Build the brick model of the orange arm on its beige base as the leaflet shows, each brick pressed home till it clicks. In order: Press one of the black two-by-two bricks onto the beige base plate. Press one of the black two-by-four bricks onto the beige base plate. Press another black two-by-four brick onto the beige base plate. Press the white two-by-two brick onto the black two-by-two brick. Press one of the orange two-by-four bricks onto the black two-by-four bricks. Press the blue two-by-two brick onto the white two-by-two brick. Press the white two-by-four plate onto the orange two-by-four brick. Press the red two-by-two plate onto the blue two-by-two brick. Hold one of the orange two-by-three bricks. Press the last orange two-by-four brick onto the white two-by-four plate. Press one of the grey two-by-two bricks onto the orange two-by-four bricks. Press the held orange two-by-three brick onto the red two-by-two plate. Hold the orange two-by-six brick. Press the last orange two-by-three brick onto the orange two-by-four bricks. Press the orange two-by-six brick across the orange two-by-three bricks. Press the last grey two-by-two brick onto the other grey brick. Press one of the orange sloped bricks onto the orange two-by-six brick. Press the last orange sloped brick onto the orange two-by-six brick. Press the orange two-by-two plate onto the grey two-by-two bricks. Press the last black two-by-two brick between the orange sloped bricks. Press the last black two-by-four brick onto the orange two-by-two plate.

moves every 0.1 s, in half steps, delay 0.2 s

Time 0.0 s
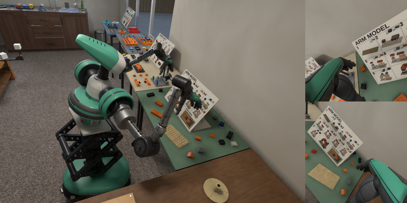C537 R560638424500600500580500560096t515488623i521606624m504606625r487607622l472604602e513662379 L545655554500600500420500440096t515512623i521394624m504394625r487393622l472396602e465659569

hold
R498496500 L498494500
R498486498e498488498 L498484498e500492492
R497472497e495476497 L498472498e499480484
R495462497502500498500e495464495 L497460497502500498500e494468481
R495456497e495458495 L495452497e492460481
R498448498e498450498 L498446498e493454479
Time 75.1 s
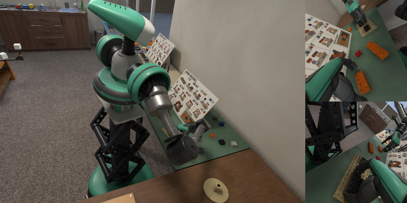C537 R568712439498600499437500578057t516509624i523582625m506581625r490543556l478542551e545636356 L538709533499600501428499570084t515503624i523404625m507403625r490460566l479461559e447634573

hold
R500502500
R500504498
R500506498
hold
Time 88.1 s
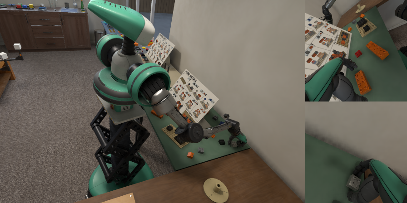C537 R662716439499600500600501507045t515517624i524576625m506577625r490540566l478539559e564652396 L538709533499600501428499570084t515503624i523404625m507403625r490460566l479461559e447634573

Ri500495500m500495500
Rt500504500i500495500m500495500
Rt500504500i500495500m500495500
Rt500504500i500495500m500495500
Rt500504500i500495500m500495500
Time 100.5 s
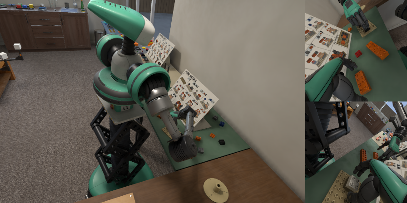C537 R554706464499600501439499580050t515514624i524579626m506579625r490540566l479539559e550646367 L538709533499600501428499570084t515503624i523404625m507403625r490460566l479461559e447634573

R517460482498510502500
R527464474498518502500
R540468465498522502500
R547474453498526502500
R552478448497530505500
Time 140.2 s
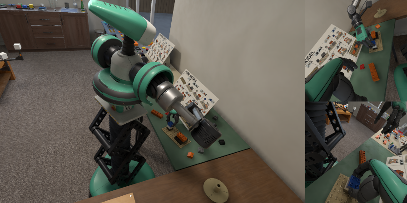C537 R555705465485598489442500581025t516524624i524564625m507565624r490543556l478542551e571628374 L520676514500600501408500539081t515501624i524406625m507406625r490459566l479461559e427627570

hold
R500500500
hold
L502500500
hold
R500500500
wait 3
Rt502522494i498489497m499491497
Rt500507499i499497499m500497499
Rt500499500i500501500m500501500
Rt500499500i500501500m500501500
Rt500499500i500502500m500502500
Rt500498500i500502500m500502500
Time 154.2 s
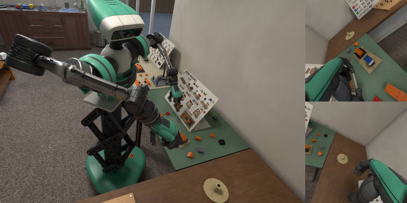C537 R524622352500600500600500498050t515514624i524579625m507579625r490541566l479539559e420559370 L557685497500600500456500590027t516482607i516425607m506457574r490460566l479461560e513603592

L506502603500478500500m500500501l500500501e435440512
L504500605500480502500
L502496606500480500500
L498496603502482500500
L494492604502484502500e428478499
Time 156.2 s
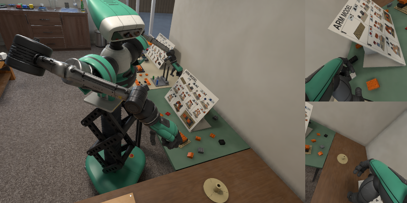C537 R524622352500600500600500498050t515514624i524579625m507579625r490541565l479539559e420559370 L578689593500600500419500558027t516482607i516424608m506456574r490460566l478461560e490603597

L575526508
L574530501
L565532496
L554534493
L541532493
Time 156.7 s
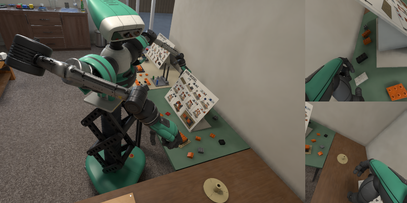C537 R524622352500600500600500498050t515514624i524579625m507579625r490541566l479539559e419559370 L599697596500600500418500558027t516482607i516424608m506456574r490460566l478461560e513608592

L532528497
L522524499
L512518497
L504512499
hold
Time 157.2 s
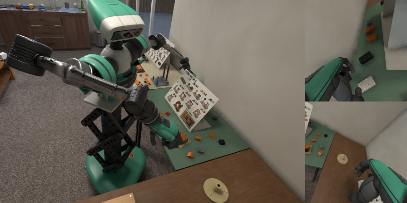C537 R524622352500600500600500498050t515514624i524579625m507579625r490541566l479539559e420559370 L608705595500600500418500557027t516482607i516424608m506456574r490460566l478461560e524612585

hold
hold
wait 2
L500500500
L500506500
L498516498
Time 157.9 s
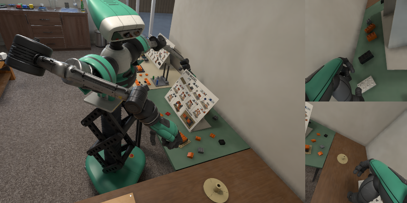C537 R524622352500600500600500498050t515514624i524579625m507579625r490541566l479539559e420559370 L609706594500600500418500557027t516482607i516424608m506456574r490460566l478461560e525613585

L496526501
L496534501
L498538502
L499536504
L499530504
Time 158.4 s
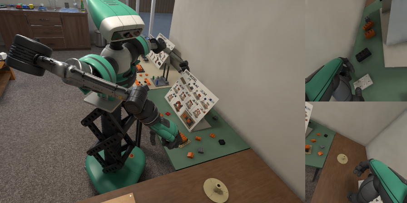C537 R524622352500600500600500498050t515514624i524579625m507579625r490541566l479539559e420559370 L608714595500600500418500557027t516482607i516424608m506456574r490460566l478461560e526619583

L498522502
L498510500
hold
hold
hold
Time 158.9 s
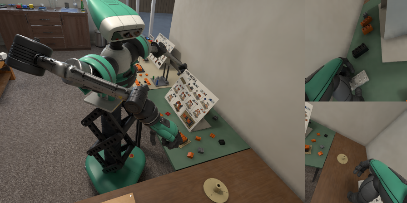C537 R524622352500600500600500498050t515514624i524579625m507579625r490541566l479539559e420559370 L608718595500600500418500557027t516482607i516424608m506456574r490460566l478461560e527624581

L500500500
L500504500
hold
L500506500
hold
L500504498e497514497
L502502500
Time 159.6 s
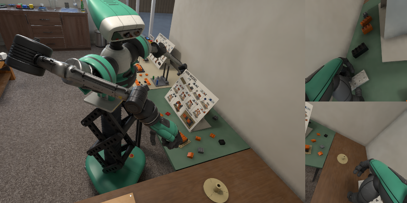C537 R524622352500600500600500498050t515514624i524579625m507579625r490541565l479539559e420559370 L608719595500600500418500557027t516482607i516424608m506456574r490460566l478461560e527625580

L498504502
L500506500
L500504500
L500504500e500510500
L500504500
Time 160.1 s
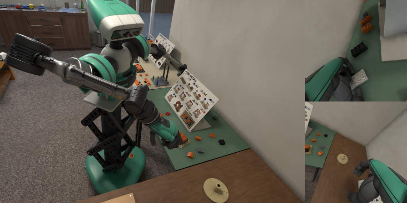C537 R524622352500600500600500498050t515514624i524579625m507579625r490541566l479539559e420558370 L608720595500600500418500557027t516482607i516424608m506456574r490460566l478461560e527628579

L500506500
L500506500
L500508500
L500500500
Li499500501
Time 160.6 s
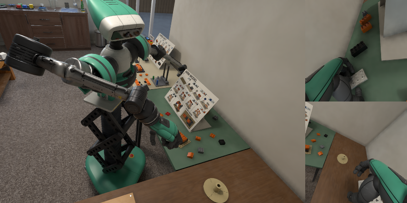C537 R524622352500600500600500498050t515514624i524579625m507579625r490541566l479539559e420558370 L608721595500600500418500557027t516482607i517424607m506456574r490460566l478461560e527630579

hold
hold
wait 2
Lt501495500i501505500
hold
L498500500i501505500
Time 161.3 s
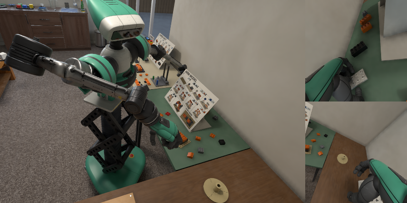C537 R524622352500600500600500498050t515514624i524579625m507579625r490541566l479539559e420559370 L608721595500600500418500557025t516481607i516425608m506456574r490460566l478461560e527629579

Li500505500
Li500505500
Lt500499500i500505500
L500500500t500498500i500501500
L500502500t500498499i500501499r500500499l501500499
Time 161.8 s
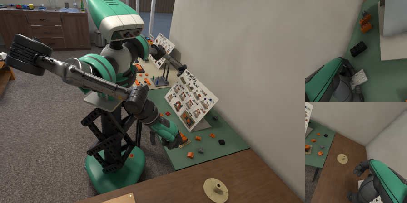C537 R524622352500600500600500498050t515514624i524579625m507579625r490541566l479539559e420559370 L608721595500600500418500557017t517477607i517433608m506457574r490460566l478461560e527629579

Lt500497498i500503498m500500497r500500497l501500497
hold
Lt500497499i501505499m500500497r500500497l500500497
L500502500m500500497r500500497
Lm500500497r500500497l500500498
Lm500500497r500500497l501499498
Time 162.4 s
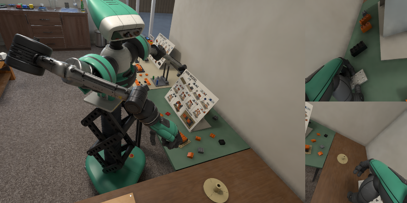C537 R524622352500600500600500498050t515514624i524579625m507579625r490541566l479539559e420559370 L608721595500600501418500557016t517475606i517433607m506456571r490460563l479461556e527629579

L502502500498502500500
Lm500500497r500499498l500499498
L500502498500500500500
hold
Lm500499499r500499499l500499499
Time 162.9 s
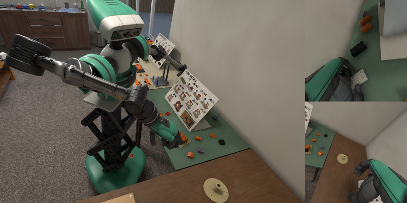C537 R524622352500600500600500498050t515514624i524579625m507579625r490541566l479539559e420559370 L608721595500600500418500558016t517475607i518433608m506456566r490460559l479460553e527630579

hold
L500498500
L500492500r499499499
L500486500
L500484500
L500482502
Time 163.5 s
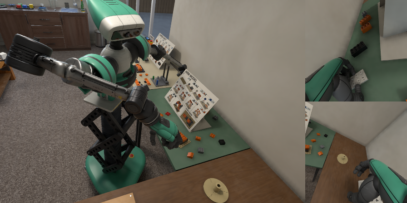C537 R524622352500600500600500498050t515514624i524579625m507579625r490541565l479539559e420559370 L608720595500600500418500558016t517475607i518433608m506455564r490458557l478458552e526628580

L500484500
L500484500e490494510
L498484500
L498484500
L500482500
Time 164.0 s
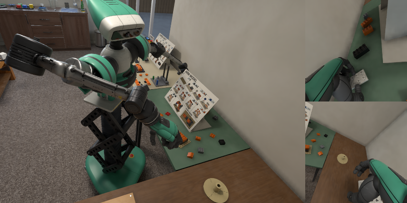C537 R524622352500600500600500498050t515514624i524579625m507579625r490541566l479539559e420559370 L608715595500600500418500558016t517475607i518433608m506455564r490458557l478458552e524625583

L500486500
hold
hold
hold
hold
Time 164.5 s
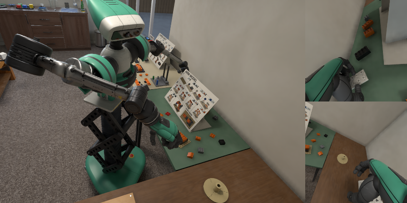C537 R524622352500600500600500498050t515514624i524579625m507579625r490541565l479539559e420559370 L608713595500600500418500558016t517475607i518433608m506455564r490458557l478458552e523623584

Le492512502
hold
Le490518500
Le489520498
Le489520498
Le491520498
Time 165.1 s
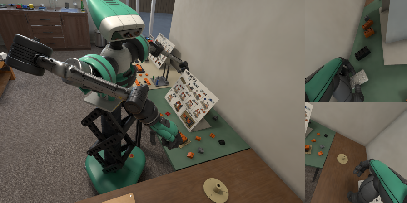C537 R524622352500600500600500498050t515514624i524579625m507579625r490541566l479539559e420558370 L608713595500600500418500558016t517475607i518433608m506455564r490458557l478458552e521627584

Le491520498
Le491522496
Le491524494
Le492526493
Le494526491
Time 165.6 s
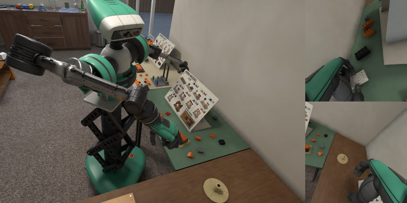C537 R524622352500600500600500498050t515514624i524579625m507579625r490541566l479539559e420558370 L608713595500600500418500558016t517475607i518433608m506455564r490458557l478458552e518632583

Le494528489
L500498500e495528487
Le497528484
Le500528482
Le502528479
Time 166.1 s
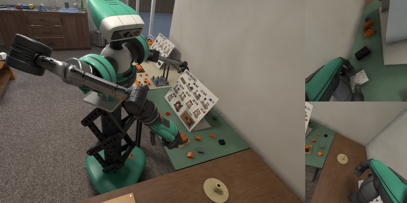C537 R524622352500600500600500498050t515514624i524579625m507579625r490541566l479539559e420558370 L608713596500600500418500558016t517475607i518433608m506455564r490458557l478458552e517640580

Le504528479
Le505526476
L498494498e499522484
L491482498
L482470500
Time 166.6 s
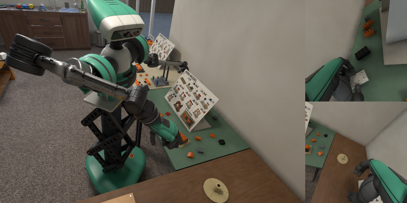C537 R524622352500600500600500498050t515514624i524579625m507579625r490541566l479539559e420559370 L608712595500600500418501558016t517475607i518433608m506455564r490458557l478458552e517647574

L475456499
L465448499
L453442498
L443444494
L436450489
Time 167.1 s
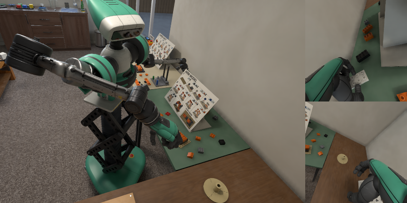C537 R524622352500600500600500498050t515514624i524579625m507579625r490541566l479539559e420559370 L601702595501600501418500558016t517475607i518433608m506455564r490458557l478458552e504648580

L428458487
L421468484
L419480483
L418492481
L417502477
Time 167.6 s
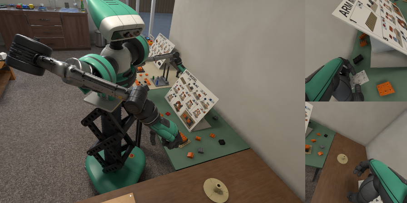C537 R524622352500600500600500498050t515514624i524579625m507579625r490541566l479539559e420559370 L582690592501600501418500557016t517475607i518433608m506455564r490458557l478458552e483652581

L414508471498502502500
L413514467498504502500
L416518463498508500500
L426524459498510500500
L435530457498512502500
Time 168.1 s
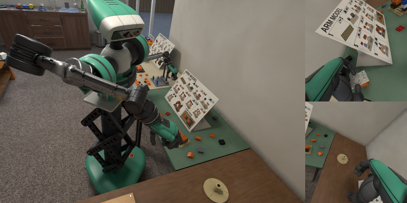C537 R524622352500600500600500498050t515514624i524579625m507579625r490541566l479539559e420559370 L556692584501600501420500560016t517475607i518433608m506455564r490458557l478458552e462655572

L448532450498512502500
L463528441498512500500
L477524431498512500500
L492522424500510500500
L505518417
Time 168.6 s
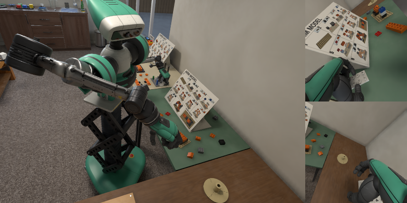C537 R524622352500600500600500498050t515514624i524579625m507579625r490541566l479539559e420559370 L544699569500600500427500568016t517475607i518433608m506455564r490458557l478458552e449656563

L516514413e496496501
L522510413498496500500
L525506417498490500500
L530500420500486500500e514510497
L532498420500484500500e518506508
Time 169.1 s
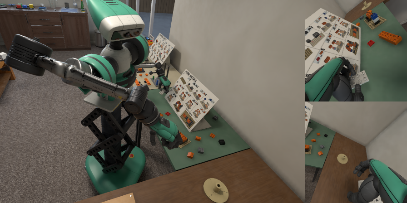C537 R524622352500600500600500498050t515514624i524579625m507579625r490541566l479539559e420559370 L548703547500600500426500567016t517475607i518433608m506455564r490458557l478458552e449658560

L531498418500482500500
L534496413500480498500
L536494410500480498500e535534474
L532494411500480498500e539528481
L527494416500480500500e539526479
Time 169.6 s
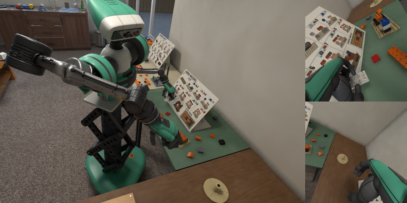C537 R524622352500600500600500498050t515514624i524579625m507579625r490541566l479539559e420558370 L557703524500600501415499553016t517475607i518433608m506455564r490458557l478458552e456664556

L524494423500478500500e540526477
L524494431500476500500e540524477
L521492436500474500500e540524475
L518488439500472498500e539522471
L512488440500470498500e536520470
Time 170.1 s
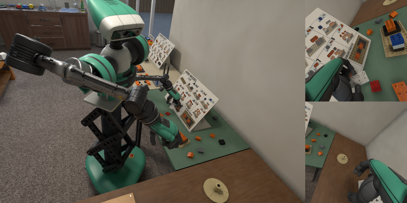C537 R524622352500600500600500498050t515514624i524579625m507579625r490541565l479539559e420558370 L563701503500600501406499534016t517475607i518433608m506455564r490458557l478458552e468671550

L508484441498468500500e538518465
L506480441498468500500e546514468
L504480444500470500500e556512474
L505482446500470500500e562510476
L506484443500468500500e567508469
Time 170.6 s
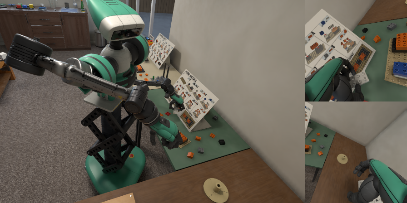C537 R524622352500600500600500498050t515514624i524579625m507579625r490541566l479539559e420558370 L566697487500600500400500505016t517475607i518433608m506455564r490458557l478458552e480675542

L508486441500468500500e569504461
L507490439500468500500e568500455
L505492440500470500500
L505496436500470500500e532500421
L503500430500468502500
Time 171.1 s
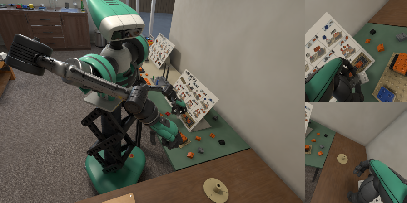C537 R524622352500600500600500498050t515514624i524579625m507579625r490541566l479539559e420558370 L567694473501600500402501478016t517475607i518433608m506455564r490458557l478458552e496677530

L503506426500470502500
L504510425498472500500e531484426
L507516429500474498500e545478443
L511520438500476500500e552474454
L511524448498480500500e545476462
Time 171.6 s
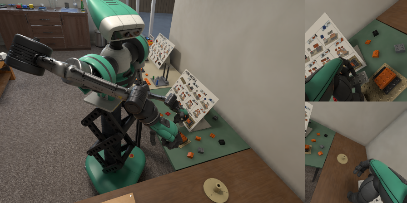C537 R524622352500600500600500498050t515514624i524579625m507579625r490541566l479539559e420558370 L568695454500600500412500452016t517475607i518433608m506455564r490458557l478458552e504673509

L512526461498486500500e535480472
L508528472500492500500e525484482
L506526482500496500500
L507522492e510494500
L504516499
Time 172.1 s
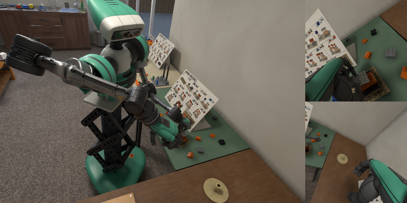C537 R524622352500600500600500498050t515514624i524579625m507579625r490541566l479539559e420558370 L571703442500600501420501439016t517475607i518433608m506455564r490458557l478458552e513668502

L502510502e510498508
L500506500
hold
hold
hold
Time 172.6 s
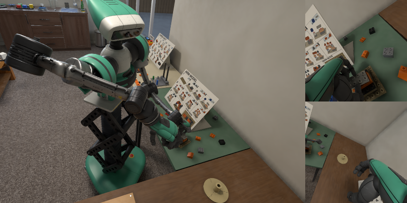C537 R524622352500600500600500498050t515514624i524579625m507579625r490541566l479539559e420558370 L572706442500600501420500440016t517475607i518433608m506455564r490458557l478458552e515668503

hold
Lt500498499i500505497
hold
hold
hold
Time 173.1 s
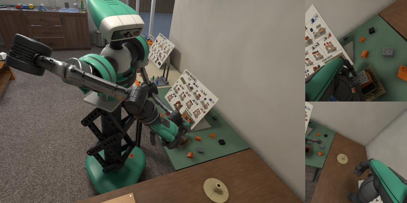C537 R524622352500600500600500498050t515514624i524579625m507579625r490541566l479539559e420558370 L572706442500600500420500440016t518475607i517434607m506455564r490458557l478458552e515668503

L500500502495500497500
L500500502493500495500e506504517
L498500502489500494500e510504528
L498498502486500491500
L497500505484500491500
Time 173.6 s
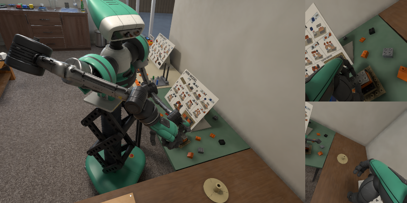C537 R524622352500600500600500498050t515514624i524579625m507579625r490541566l479539559e420559370 L572706442503600495420500440016t518475607i517434607m506455564r490458557l478458552e516668506

L498502502484502491500
L498502502484502491500
L498500502483500489500
L499502504488500492500
L500502502491500494500
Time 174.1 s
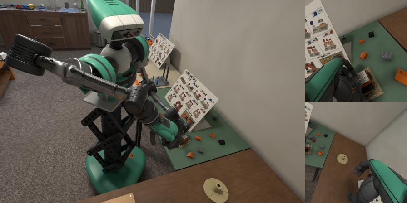C537 R524622352500600500600500498050t515514624i524579625m507579625r490541566l479539559e420559370 L572706442512597480420498440016t518475607i517434607m506455564r490458557l478458552e512672514

hold
hold
hold
L500500500500502500500
L502504502
L502506502500502500500
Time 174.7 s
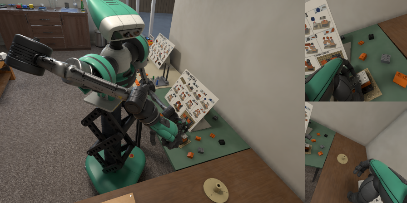C537 R524622352500600500600500498050t515514624i524579625m507579625r490541566l479539559e420559370 L572706442514596476419497441016t518475607i517434607m506455564r490458557l478458552e511672516

L500506502
hold
L498504500
hold
L500502498
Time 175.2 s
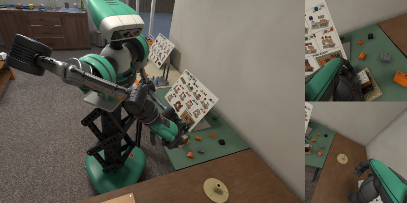C537 R524622352500600500600500498050t515514624i524579625m507579625r490541566l479539559e420559370 L572707442514596476419497442016t518475607i517434607m506455564r490458557l478458552e511672517

L500504498
hold
L498506500
L500506500
L500508502t499498499i501505499
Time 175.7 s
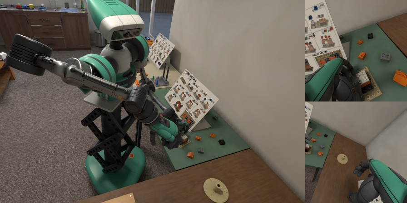C537 R524622352500600500600500498050t515514624i524579625m507579625r490541566l479539559e420559370 L572708442514596476419497442016t518475607i517433607m506455564r490458557l478458552e511672516

L500508502
L500510502
L502510502
L502500500
hold
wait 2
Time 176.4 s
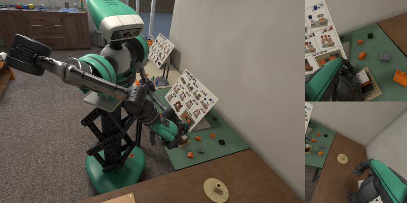C537 R524622352500600500600500498050t515514624i524579625m507579625r490541566l479539559e420559370 L572708442514596476419497442016t518475607i518433607m506455564r490458557l478458552e511673516

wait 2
L500500502t499495498i501507498r500500501
Lt500491496i502511495m500500501
Lt500487494i502514493m501500500r500499500
L500502502m500500499r500499499
L500504502t500485494i503515493r500499498l500500499
Lm500500498
L500506500
L500508498
hold
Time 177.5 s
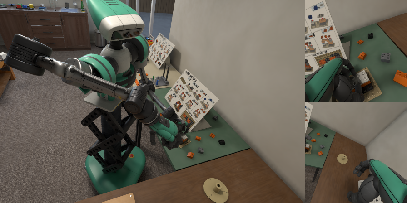C537 R524622352500600500600500498050t515514624i524579625m507579625r490541566l479539559e420559370 L572708442514596476419497441016t519475607i519434608m507455563r490457556l478458551e510673517

L502510500
L502512500
hold
L500514500
hold
L500516498
hold
L500518498
hold
L500520498
L500520500
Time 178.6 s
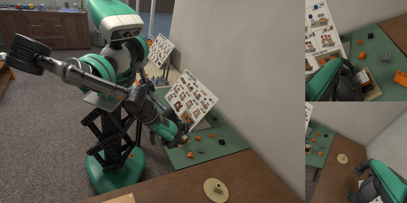C537 R524622352500600500600500498050t515514624i524579625m507579625r490541566l479539559e420559370 L572709442515596475419498441016t519475607i519433607m507455563r490457556l478458551e510673517

L500520500
L500520500
L500522502
hold
L500522502
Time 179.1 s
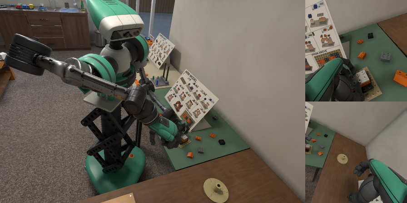C537 R524622352500600500600500498050t515514624i524579625m507579625r490541566l479539559e420559370 L572710442515596475419497442015t518475606i519434607m507455563r490457556l478458551e510673517

L500518502
L500520502
hold
hold
hold
L502516500
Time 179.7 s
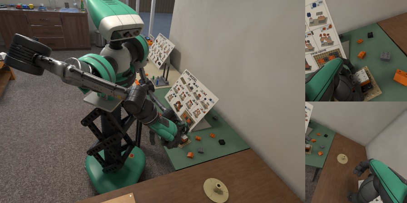C537 R524622352500600500600500498050t515514624i524579625m507579625r490541566l479539559e420559370 L572710442515596475419497442015t518474605i519434606m507455563r490457556l478458551e510673517

L502510500
L502506500
L502502500
hold
hold
hold
